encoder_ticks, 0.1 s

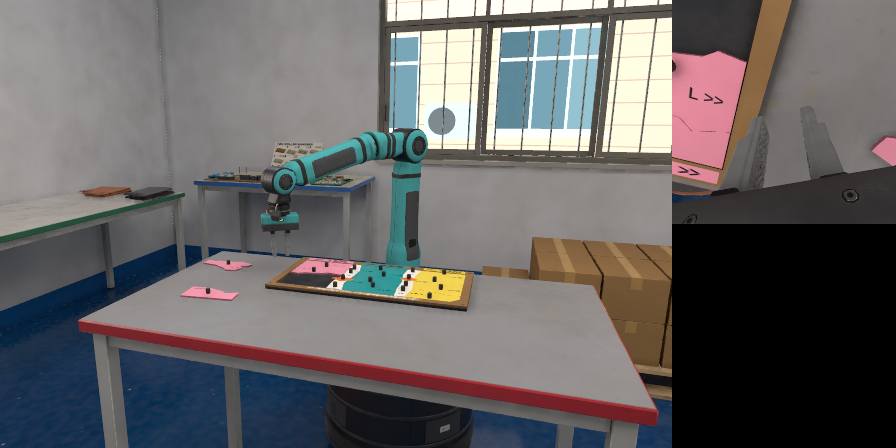R joints 35 -7 111 0 77 115, 485 -291 64, 0 1 -100, 51 -86 -1, 28. Base. Camera 1852 340 477, -93 -31 -21, -31 95 0
2442,1966,3310,2051,2919,3352,28,0,0,2048

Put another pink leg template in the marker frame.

2525,2021,3256,2048,2914,3274,28,0,0,2048
